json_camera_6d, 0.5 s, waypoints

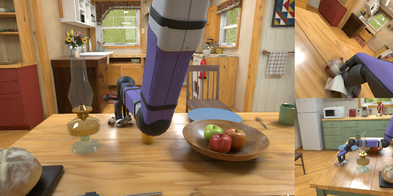R -138 112 1019, 1 96 27, -30 -26 92, 0, tips 17 58 114, 27 62 123, 5 44 118, -12 51 120, -27 54 107. Base. Camera 390, -1 -97 -26
{"arm": {"position": [-0.138, 0.112, 1.019], "rotation": [-0.955, 0.087, -0.284, -0.297, -0.257, 0.919], "gripper": 0.000, "thumb": [0.017, 0.058, 0.114], "index": [0.027, 0.062, 0.123], "middle": [0.005, 0.044, 0.118], "ring": [-0.012, 0.051, 0.120], "little": [-0.027, 0.054, 0.107]}, "base": [0.000, 0.000, 0.000]}

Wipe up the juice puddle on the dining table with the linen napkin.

{"arm": {"position": [-0.159, 0.105, 1.056], "rotation": [-0.954, 0.087, -0.286, -0.299, -0.253, 0.920], "gripper": 0.000, "thumb": [0.020, 0.074, 0.102], "index": [0.020, 0.040, 0.115], "middle": [0.004, 0.044, 0.117], "ring": [-0.012, 0.051, 0.120], "little": [-0.027, 0.054, 0.107]}, "base": [0.000, 0.000, 0.001]}
